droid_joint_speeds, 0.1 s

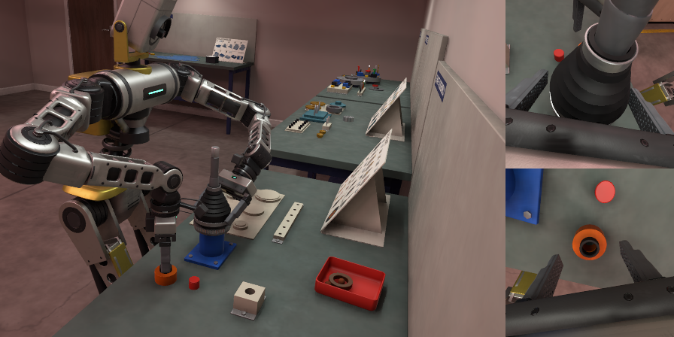R joints 79 70 -109 131 -113 71 35, 296 -259 66, 0 0 -100, 50 -87 0, 80. L joints 67 23 -90 93 -65 46 -63, 349 -104 128, -31 -76 -57, -93 38 0, 110. Torso joints 412. Base. Camera 745 -1009 632, -29 89 -35, 94 33 7

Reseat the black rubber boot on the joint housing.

[0.00, 0.00, 0.00, 0.00, 0.00, 0.00, 0.00, 0.27, 0.05, 0.14, 0.07, 0.07, 0.07, 0.10, -0.03, 0.00, 0.001, 0.000, 0.000, 0.00]
